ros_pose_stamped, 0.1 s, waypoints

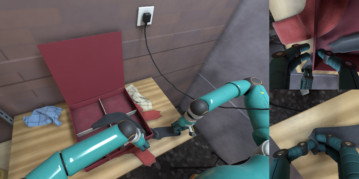R 374 -135 754, 1 4 -100, 33 94 4, 0, tips 0 -5 136, 12 11 141, -12 11 141. L 398 91 789, 2 -42 -91, 100 3 0, 17, tips 0 17 145, 12 -17 146, -12 -17 146. Base. Camera 224 278 1447, 56 -34 -75, -43 -90 8
right_pose: {position: {x: 0.3739, y: -0.1350, z: 0.7539}, orientation: {x: 0.167, y: 0.986, z: 0.021, w: 0.003}}
right_gripper: {position: 0.0000}
right_thumb: {thumb_x: 0.0000, thumb_y: -0.0053, thumb_z: 0.1364}
right_index: {index_x: 0.0115, index_y: 0.0107, index_z: 0.1411}
right_middle: {middle_x: -0.0115, middle_y: 0.0105, middle_z: 0.1412}
left_pose: {position: {x: 0.3979, y: 0.0906, z: 0.7894}, orientation: {x: 0.679, y: 0.702, z: -0.149, w: 0.156}}
left_gripper: {position: 0.0168}
left_thumb: {thumb_x: 0.0000, thumb_y: 0.0167, thumb_z: 0.1445}
left_index: {index_x: 0.0115, index_y: -0.0174, index_z: 0.1458}
left_middle: {middle_x: -0.0115, middle_y: -0.0168, middle_z: 0.1460}
base: {forward: 0.0000, left: 0.0000, turn_left: 0.000}

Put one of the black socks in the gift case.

right_pose: {position: {x: 0.3753, y: -0.1318, z: 0.7546}, orientation: {x: 0.167, y: 0.986, z: 0.021, w: 0.003}}
right_gripper: {position: 0.0003}
right_thumb: {thumb_x: 0.0000, thumb_y: 0.0087, thumb_z: 0.1314}
right_index: {index_x: 0.0115, index_y: -0.0043, index_z: 0.1362}
right_middle: {middle_x: -0.0115, middle_y: -0.0045, middle_z: 0.1362}
left_pose: {position: {x: 0.3980, y: 0.0911, z: 0.7900}, orientation: {x: 0.678, y: 0.703, z: -0.148, w: 0.156}}
left_gripper: {position: 0.0065}
left_thumb: {thumb_x: 0.0000, thumb_y: 0.0116, thumb_z: 0.1451}
left_index: {index_x: 0.0115, index_y: -0.0103, index_z: 0.1464}
left_middle: {middle_x: -0.0115, middle_y: -0.0098, middle_z: 0.1466}
base: {forward: -0.0006, left: -0.0004, turn_left: 0.000}
